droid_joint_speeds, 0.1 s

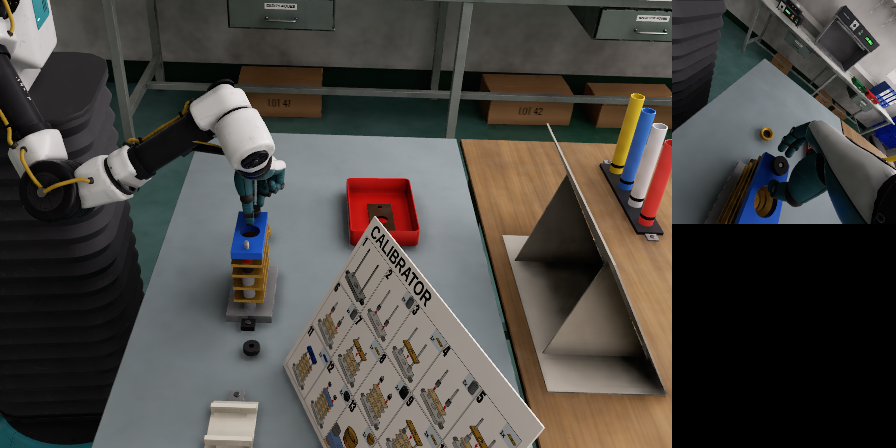R joints 26 33 98 73 -107 -59, 455 -300 965, 0 0 -100, 16 99 0, 42, tips 15 18 125, 23 76 125, 6 75 126, -10 40 66, -21 39 59. Torso joints 400. Base. Camera 498 -1347 1683, 8 81 -58, 100 -8 3

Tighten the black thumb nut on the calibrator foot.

[0.00, 0.00, 0.00, 0.00, 0.00, 0.00, 0.56, 0.000, 0.000, 0.000, 0.000, 0.000, 0.000, 0.000, 0.000, 0.000, 0.000, 0.000, 0.000, 0.000, 0.000, 0.000, 0.000, 0.000, 0.000, 0.00]
